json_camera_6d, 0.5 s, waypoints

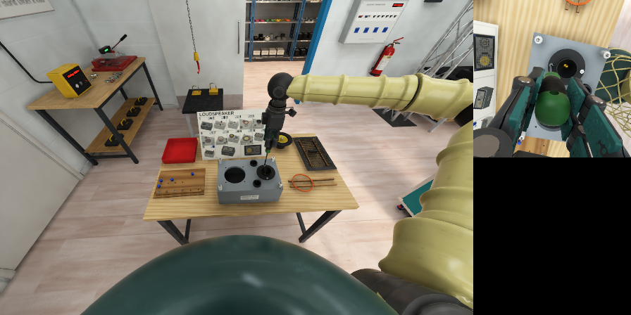R 147 -75 687, 1 67 74, -2 74 -67, 31. Base. Head -5 48. Camera 776, 0 -67 -74
{"arm": {"position": [0.147, -0.075, 0.687], "rotation": [1.000, 0.012, -0.021, -0.023, 0.739, -0.674], "gripper": 0.031}, "base": [0.000, 0.000, 0.000], "head": [-0.087, 0.838]}

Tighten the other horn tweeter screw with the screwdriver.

{"arm": {"position": [0.148, -0.079, 0.686], "rotation": [0.963, -0.200, 0.178, 0.268, 0.712, -0.649], "gripper": 0.000}, "base": [0.000, 0.000, 0.000], "head": [-0.086, 0.838]}
